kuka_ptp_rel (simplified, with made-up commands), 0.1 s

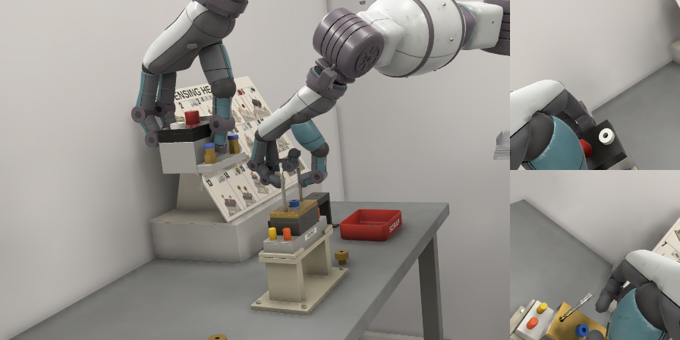R joints 141 0 -94 80 68 -80 72, 794 276 178, 1 -7 -100, 99 16 0, 14, tips 24 34 133, 26 83 135, 9 54 92. L joints 16 114 31 96 95 -63 31, 749 540 306, 1 0 -100, -99 -17 -1, 44, tips 21 -25 153, 29 -89 154, 6 -90 154. Torso joints 279. Camera 199 1113 404, 61 -77 -18, -79 -60 -11

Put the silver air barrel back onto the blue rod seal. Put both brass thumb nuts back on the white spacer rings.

R: PTP_REL {A1 0.34, A2 0.01, A3 0.49, A4 -0.25, A5 0.32, A6 -0.39, A7 -0.45}
R: GRIP(14.2)
L: PTP_REL {A1 -0.11, A2 0.66, A3 0.16, A4 0.54, A5 0.05, A6 0.08, A7 1.03}
L: GRIP(29.5)
